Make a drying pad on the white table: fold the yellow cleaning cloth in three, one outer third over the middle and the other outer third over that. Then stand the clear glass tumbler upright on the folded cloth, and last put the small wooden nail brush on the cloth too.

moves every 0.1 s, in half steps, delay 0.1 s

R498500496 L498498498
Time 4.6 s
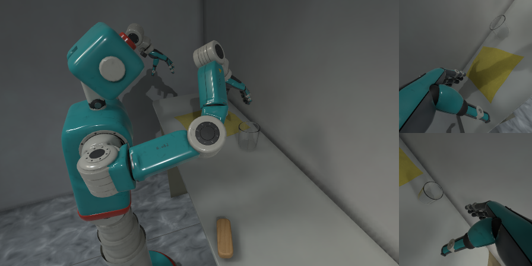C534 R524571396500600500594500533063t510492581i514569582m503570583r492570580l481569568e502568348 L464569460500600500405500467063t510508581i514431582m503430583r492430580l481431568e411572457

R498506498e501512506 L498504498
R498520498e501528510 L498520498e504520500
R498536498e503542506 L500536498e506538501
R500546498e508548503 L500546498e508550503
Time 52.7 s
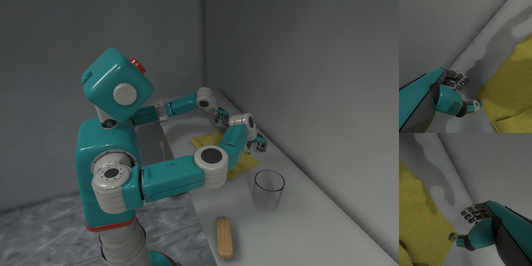C534 R546623406500600500585500552033t510509582i514552583m503552583r492552581l482553572e504590349 L521623449500600500415500448032t510490582i514448583m503448583r492448580l482447572e456606448

R457496469e511494453 L476504477500502498500
R437496455500502498500 L466506466502504500500e481506510
R423494447 L460508461
R418494445500502500500 L468514466500502500500
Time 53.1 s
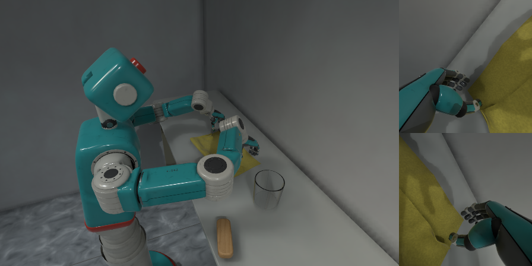C534 R534622398501600500586499552033t510509582i514552583m503552583r492552581l482553572e507589335 L515625443500600501414500449032t510490582i514448583m503448583r492448580l482447572e451607451

R418494445 L478520477
R427500452 L487522489
R440508461500502502500 L491520493
R455516471 L494518495
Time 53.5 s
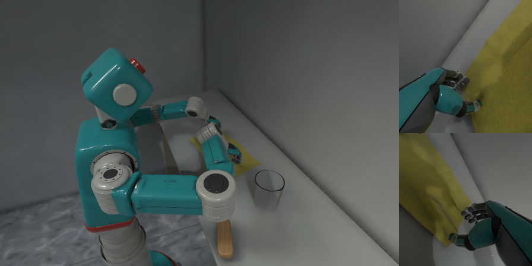C534 R521622389501600500586499551033t510509582i514552583m503552583r492552581l482553572e506589326 L512628441501600500414501449032t510490582i514448583m503448583r492448580l482447572e449609451

R468520480 L496514498
R475522485e497506490 L498508498
R477524487
R479522488
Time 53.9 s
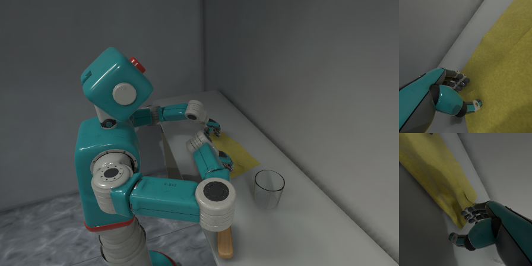C534 R514627385500600500586500550033t510509582i514552583m503552583r492552581l482553572e505591322 L512631440500600500414500449032t510490582i514448583m503448583r492448580l482447572e448610451

R481518488
R485514490
R489510493
hold
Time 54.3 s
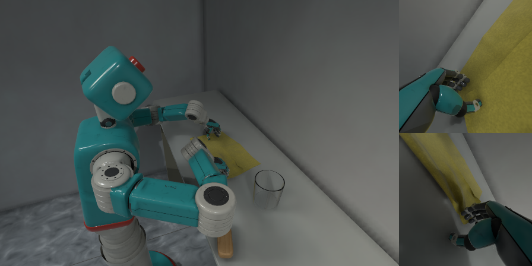C534 R511630383500600500586500550033t510509582i514552583m503552583r492552581l482553572e505593321 L512631440500600500414500449032t510490582i514448583m503448583r492448580l482447572e448610451

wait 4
R500500500
hold
hold
R498498500
